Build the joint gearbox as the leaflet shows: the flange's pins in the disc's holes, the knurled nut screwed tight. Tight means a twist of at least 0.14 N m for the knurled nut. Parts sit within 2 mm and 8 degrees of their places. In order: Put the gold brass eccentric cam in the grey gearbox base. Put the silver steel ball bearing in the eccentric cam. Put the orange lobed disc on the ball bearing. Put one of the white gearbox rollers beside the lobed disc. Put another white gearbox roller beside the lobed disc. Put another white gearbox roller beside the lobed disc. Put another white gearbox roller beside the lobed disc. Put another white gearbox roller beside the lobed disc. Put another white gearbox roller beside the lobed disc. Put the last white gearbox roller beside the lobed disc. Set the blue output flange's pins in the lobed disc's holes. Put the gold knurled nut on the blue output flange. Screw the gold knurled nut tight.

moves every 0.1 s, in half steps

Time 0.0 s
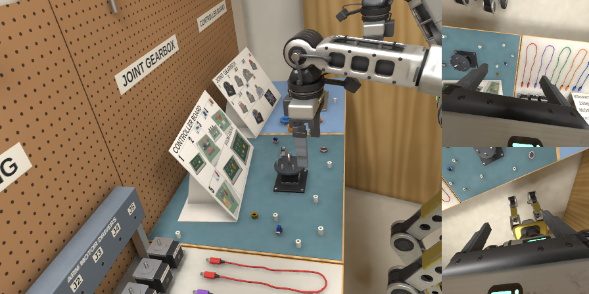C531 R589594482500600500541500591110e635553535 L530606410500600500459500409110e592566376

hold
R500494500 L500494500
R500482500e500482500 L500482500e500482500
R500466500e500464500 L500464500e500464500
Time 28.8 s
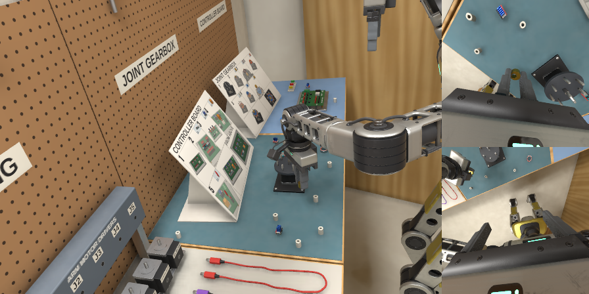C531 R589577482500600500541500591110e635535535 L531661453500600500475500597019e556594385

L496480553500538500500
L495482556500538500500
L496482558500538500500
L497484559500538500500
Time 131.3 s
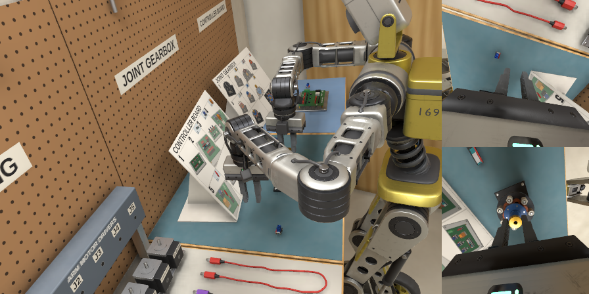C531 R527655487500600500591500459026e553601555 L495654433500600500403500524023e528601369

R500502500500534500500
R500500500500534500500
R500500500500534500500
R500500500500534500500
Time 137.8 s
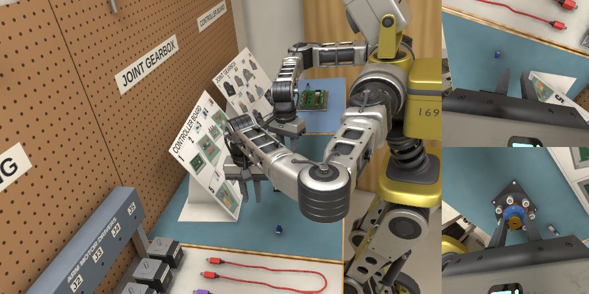C531 R527658488500600500422500563036e553601555 L495654433500600500403500524023e528601369

R500500500500440500500
R500500500500478500500
hold
R500500500500500500464
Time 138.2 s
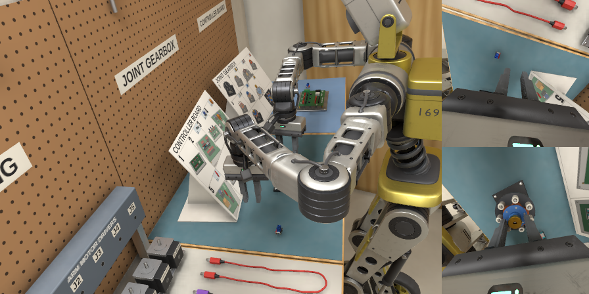C531 R527658488500600500412500548036e553601555 L495654433500600500403500524023e528601369

hold
hold
hold
R500500500500508500500
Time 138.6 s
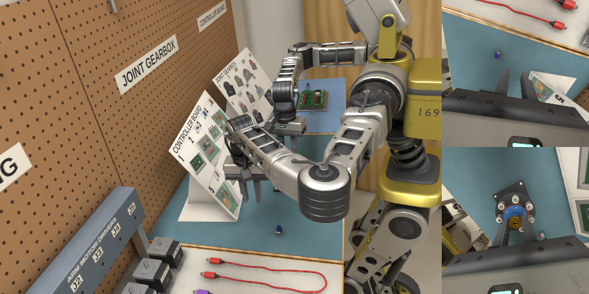C531 R528658488500600499412500548026e553601555 L495654433500600500403500524023e528601369

R500500500500544500500
R500500500500582500500
R500500500502600499500
R498500501502604499500
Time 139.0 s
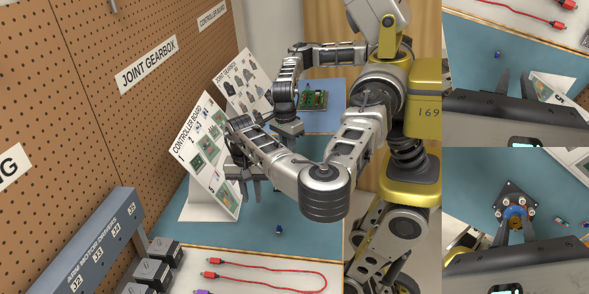C531 R528658487500600500455500589026e553601555 L495654433500600500403500524023e528601369

R498500501500604500500
R498500501501604502500
R498500501501604502500
R498500501500604500500e502508503
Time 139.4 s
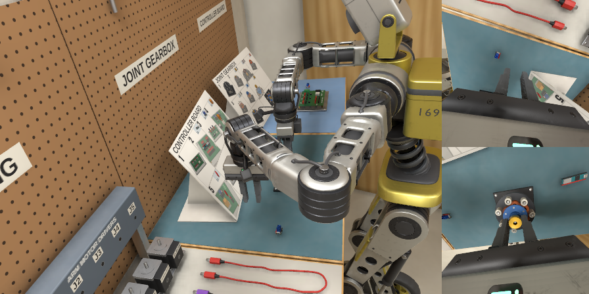C531 R528658487500600500531500595026e553601555 L495654433500600500403500524023e528601369

R499500503500604500500
R499500503501604502500
R499500503501604502500
R499500503500604500500
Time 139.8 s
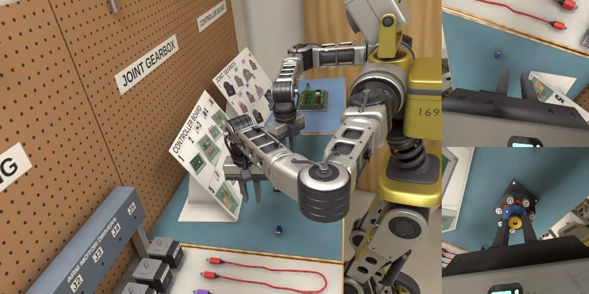C531 R528658487500600500589500546026e553602555 L495654433500600500403500524023e528601369

R499500503500604500500
R499500503502604499500
R499500503502604499500
R499500503500604500500
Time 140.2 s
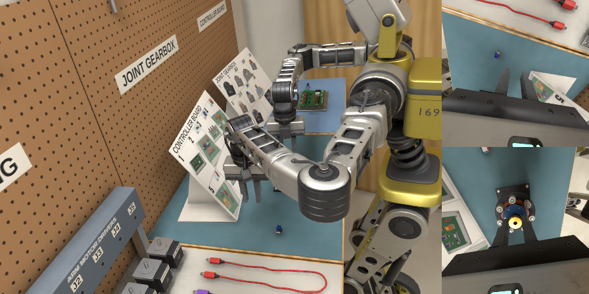C531 R527658487500600500595500469026e553602555 L495654433500600500403500524023e528601369

R502500503500604500500
R502500503502604499500
R502500503502604499500
R501500502502604499500
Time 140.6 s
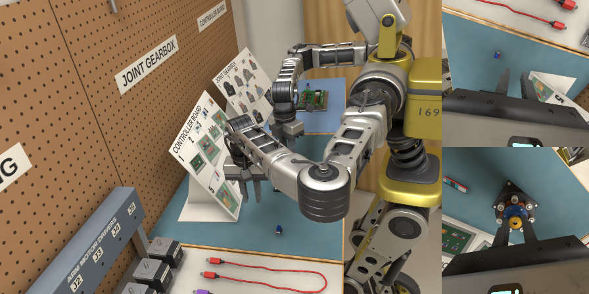C531 R527658487500600500554500416026e553603555 L495654433500600500403500524023e528601369

R501500502500604500500
R501500502500604500500
R501500502500604500500e501508502
R501500502500604500500
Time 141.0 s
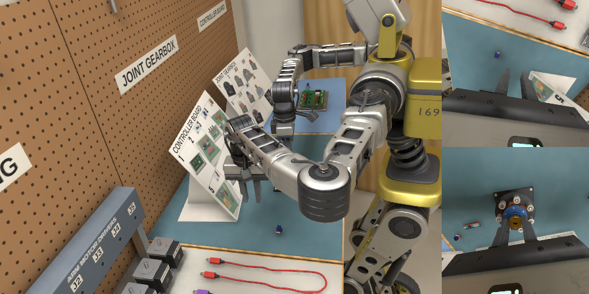C531 R527658487500600500470499405026e553603555 L495654433500600500403500524023e528601369

R501500502500604500500
R501500502500596500500
R501500502500560500500
R501500502500522500500
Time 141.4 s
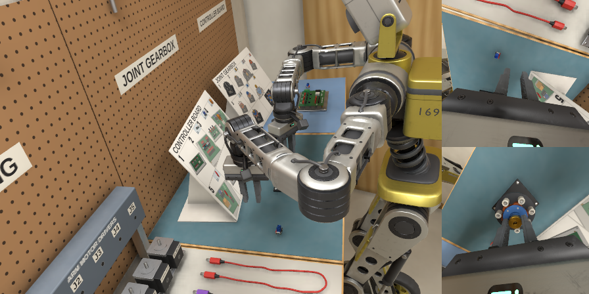C531 R527658488499600500425499434026e553604555 L495654433500600500403500524023e528601369

hold
hold
R500500500500542500500
R500500500500586500500
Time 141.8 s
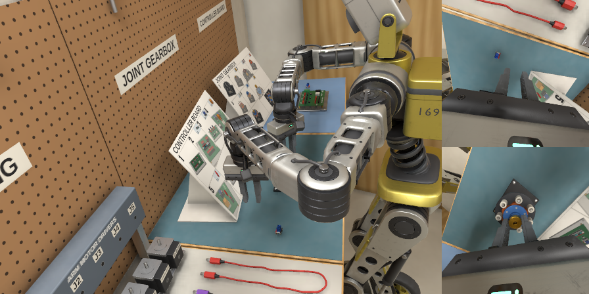C531 R527658488500600500411500454026e553604555 L495654433500600500403500524023e528601369

R500500500500602500500
R500500500500596500500
R500500500500560500500
R500500500500522500500
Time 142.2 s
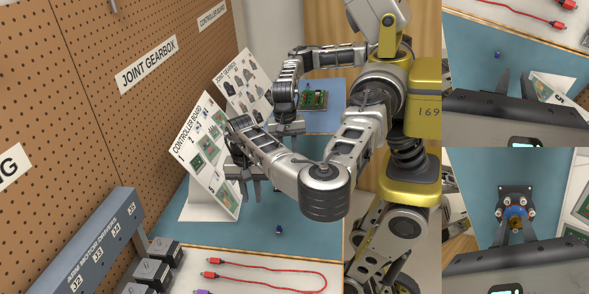C531 R528658488500600500400500507026e553604555 L495654433500600500403500524023e528601369

hold
hold
R500500500500500500510
hold
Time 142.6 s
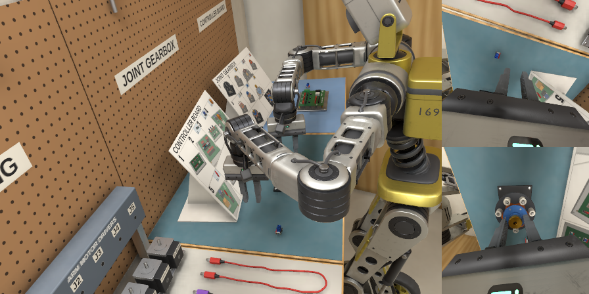C531 R528658488500600500400500508034e553604555 L495654433500600500403500524023e528601369

hold
hold
R500500500500492500500
R500500500500456500500
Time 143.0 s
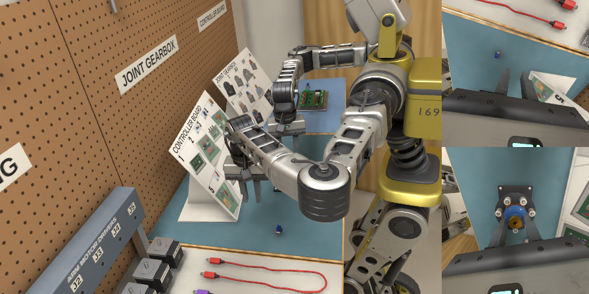C531 R528658488500600500400500502036e553604555 L495654433500600500403500524023e528601369

R500498500500418500500
R500498500500400500500
R500500500500396500500
R500502500500396500500
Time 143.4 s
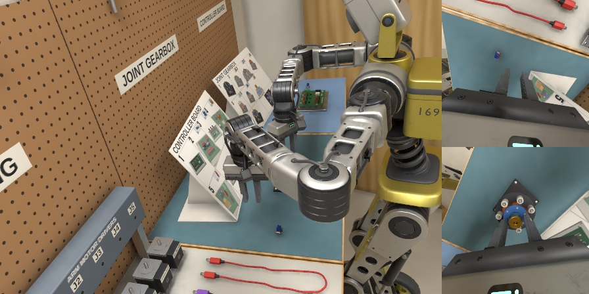C531 R528658488500600500425500433036e553604555 L495654433500600500403500524023e528601369

R500500500500396500500
R500500500500396500500
R500500500500396500500
R500500500500398500500
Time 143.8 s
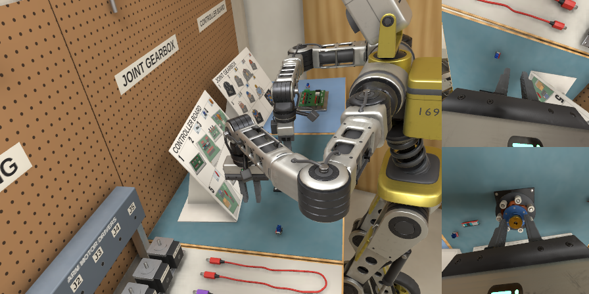C531 R527658488500600500494500400036e553603555 L495654433500600500403500524023e528601369

R500500500500398500500
R500500500500396500500
R500500500502396499500
R500500500502396499500
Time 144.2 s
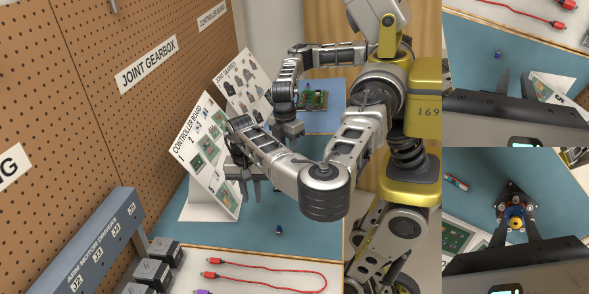C531 R528658488500600500558500419036e553602555 L495654433500600500403500524023e528601369

R500500500500396500500
R500500500500396500500
R501500502500396500500
R500500500500396500500
